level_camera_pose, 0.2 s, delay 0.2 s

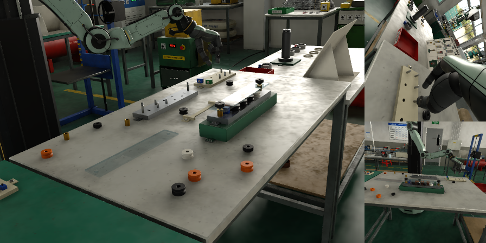R 112 351 1580, 25 94 -25, 87 -10 48, 11, tips 19 35 149, 20 78 150, 8 52 89, -13 48 80. Base. Camera 435, -2 37 93, 100 6 0
R528588645525594475587490548011t500500500i500500500m500500500r500500500 B500500500

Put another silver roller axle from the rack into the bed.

R536592660525594475587489548011r500501499
